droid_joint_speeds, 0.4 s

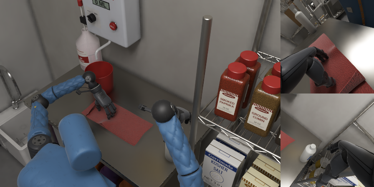R joints 161 48 -79 92 -74 115 -131, 415 -275 1266, 0 0 -100, 100 0 0, 96, tips 17 -13 122, 29 106 124, 6 107 125, -18 107 121. L joints 97 60 -66 99 116 -86 -48, 521 267 918, 0 4 -100, 0 100 4, 70, tips 16 -7 124, 28 -94 124, 6 -92 124, -16 -87 121. Torso joints 192. Camera -200 -662 2116, 55 49 -68, 64 -77 -4

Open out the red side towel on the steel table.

[0.00, 0.00, 0.00, 0.00, 0.00, 0.00, 0.00, 0.00, 0.000, 0.000, 0.000, 0.000, 0.000, 0.000, 0.000, 0.000, 0.000, 0.000, 0.000, 0.000, -0.01, 0.03, 0.01, -0.02, 0.01, -0.02, -0.04, 0.13, 0.000, 0.014, 0.000, 0.000, -0.003, 0.000, 0.000, -0.016, 0.000, -0.002, -0.015, 0.000, 0.000]
